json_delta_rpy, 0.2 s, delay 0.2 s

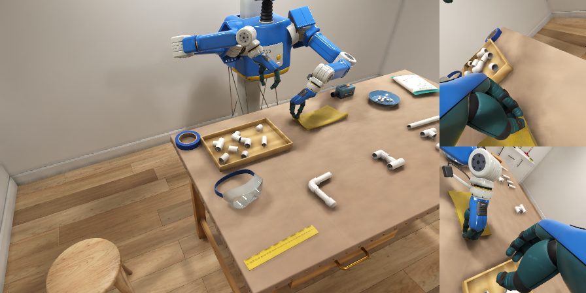R 490 -257 972, 0 0 -100, 84 54 -1, 30, tips 15 25 124, 21 69 125, 4 69 125. L 523 -106 785, -1 0 -100, 2 100 0, 0, tips 15 -38 123, 21 -53 124, 5 -51 125. Base. Camera 1460 -918 1571, -71 31 -63, 42 90 -4

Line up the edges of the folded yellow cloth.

{"left": {"position": {"x": 0.1, "y": 0.0, "z": -1.4}, "grip": 0.14, "thumb": {"thumb_x": -1.0, "thumb_y": 21.9, "thumb_z": 5.0}, "index": {"index_x": 0.1, "index_y": -18.2, "index_z": 3.0}, "middle": {"middle_x": 0.0, "middle_y": -17.1, "middle_z": 2.0}}}
